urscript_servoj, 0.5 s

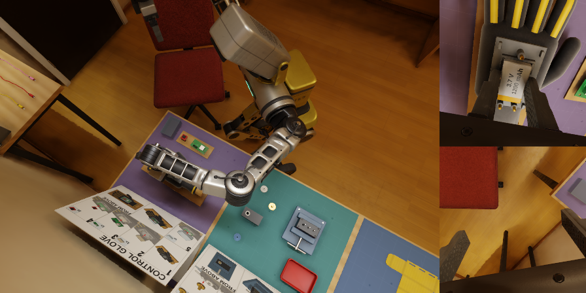R joints -16 143 45 77 -41 112 -153, 371 -281 1130, 0 0 -100, 0 100 0, 110. L joints 113 32 -108 80 -67 91 -6, 497 176 870, -8 -1 -100, -77 -64 6, 29. Torso joints 230. Base. Camera 336 496 1778, -5 -36 -93, -94 32 -8
servoj([-0.2861, 2.5003, 0.7917, 1.3480, -0.7094, 1.9545, -2.6661]) # right
rq_move(0) # right
servoj([1.9646, 0.5631, -1.8795, 1.3908, -1.1696, 1.5960, -0.1099]) # left
rq_move(188) # left
set_torso([0.230])
set_base([0.000, 0.000, 0.0000])

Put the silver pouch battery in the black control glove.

servoj([-0.2866, 2.5020, 0.7922, 1.3442, -0.7089, 1.9566, -2.6674]) # right
servoj([1.9967, 0.5993, -1.9097, 1.4865, -1.2099, 1.5154, -0.0643]) # left
rq_move(211) # left
set_torso([0.229])
set_base([0.000, 0.000, -0.0001])
